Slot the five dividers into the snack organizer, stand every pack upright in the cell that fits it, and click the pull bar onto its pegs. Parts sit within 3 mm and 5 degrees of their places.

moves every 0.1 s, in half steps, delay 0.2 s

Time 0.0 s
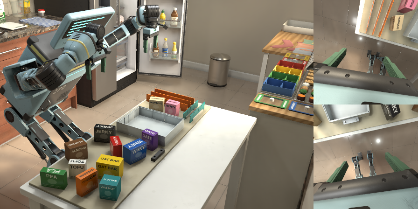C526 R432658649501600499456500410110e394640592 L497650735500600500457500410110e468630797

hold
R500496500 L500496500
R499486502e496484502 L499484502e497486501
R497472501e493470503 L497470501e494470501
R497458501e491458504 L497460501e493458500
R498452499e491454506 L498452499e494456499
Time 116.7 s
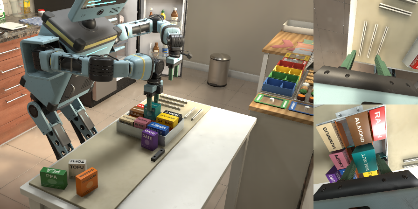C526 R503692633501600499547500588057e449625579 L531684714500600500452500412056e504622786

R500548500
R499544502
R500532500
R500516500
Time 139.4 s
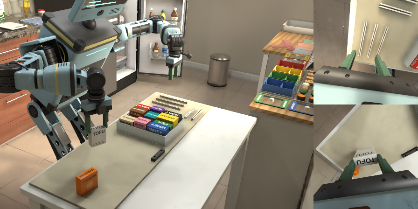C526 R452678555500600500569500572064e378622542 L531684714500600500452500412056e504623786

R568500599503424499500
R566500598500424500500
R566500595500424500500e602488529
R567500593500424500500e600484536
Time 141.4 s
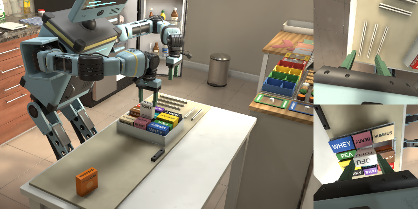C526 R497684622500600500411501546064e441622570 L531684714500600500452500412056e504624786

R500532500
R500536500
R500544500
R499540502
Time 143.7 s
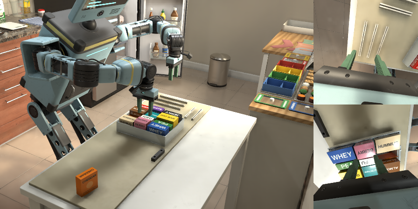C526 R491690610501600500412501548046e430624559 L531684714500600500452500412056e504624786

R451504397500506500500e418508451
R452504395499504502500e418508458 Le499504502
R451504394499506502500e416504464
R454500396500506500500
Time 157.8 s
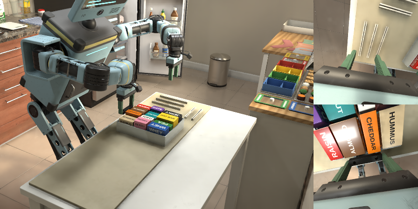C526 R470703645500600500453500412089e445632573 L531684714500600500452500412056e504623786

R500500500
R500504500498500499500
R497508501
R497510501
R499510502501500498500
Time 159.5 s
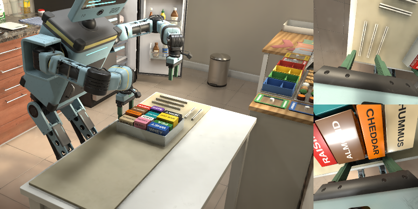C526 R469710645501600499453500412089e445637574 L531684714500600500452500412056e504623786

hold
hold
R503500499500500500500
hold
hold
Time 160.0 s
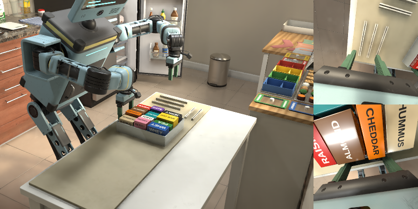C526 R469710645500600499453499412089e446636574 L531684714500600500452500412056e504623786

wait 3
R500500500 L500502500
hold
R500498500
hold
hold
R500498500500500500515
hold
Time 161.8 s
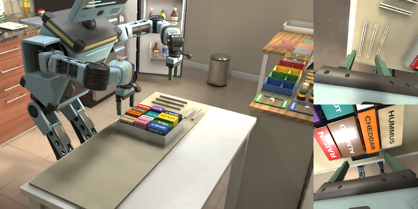C526 R469698644501600499453500412104e444629572 L531684714500600500452500412056e504623786

R466452411
R463470397e403480421
R462480394e396486428
R461482393e389494436
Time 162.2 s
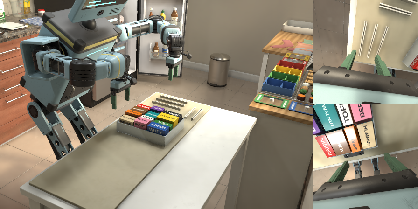C526 R463687629501600499453500412104e433623562 L531684714500600500452500412056e504623786

R465484409e400498449
R475488435
R487494461
R494498482
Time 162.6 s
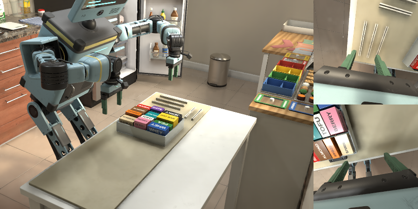C526 R455683607501600500453500412104e407622547 L531684714500600500452500412056e504623786

hold
R502500501500500500500
hold
hold
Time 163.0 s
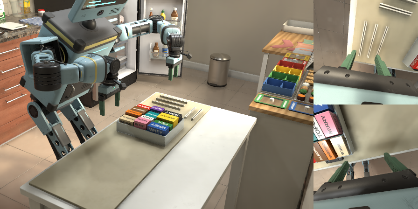C526 R454683605501600499453500412104e405622546 L531684714500600500452500412056e504623786

hold
hold
hold
hold
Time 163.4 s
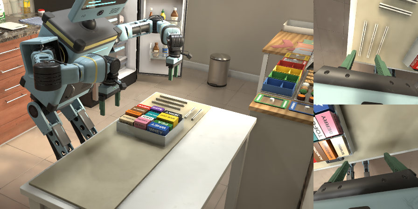C526 R454683605501600499453500412104e405622546 L531684714500600500452500412056e504623786

hold
hold
hold
hold
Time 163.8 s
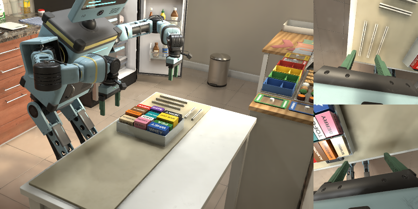C526 R454683605501600499453500412104e405622546 L531684714500600500452500412056e504623786

done
